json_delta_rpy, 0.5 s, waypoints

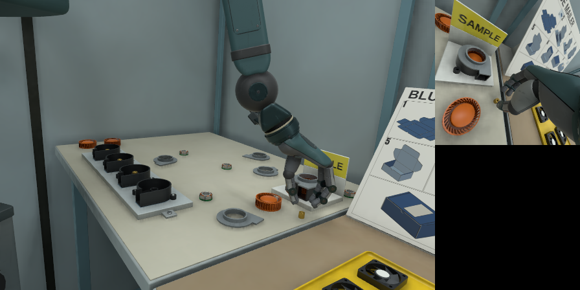R 246 -548 43, 0 0 -100, 30 -96 0, 22, tips 15 29 124, 24 66 126, 6 66 125. Base. Camera -354 -562 286, 92 31 -24, 33 -94 5

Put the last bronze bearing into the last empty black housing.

{"arm": {"position": {"x": 0.2, "y": 2.1, "z": -25.4}, "rotation": {"roll": -0.1, "pitch": 0.0, "yaw": 0.0}, "grip": 0.24, "thumb": {"thumb_x": 0.2, "thumb_y": 0.2, "thumb_z": 0.0}, "index": {"index_x": 0.0, "index_y": 0.1, "index_z": 0.0}, "middle": {"middle_x": -0.5, "middle_y": 0.4, "middle_z": -0.3}}}
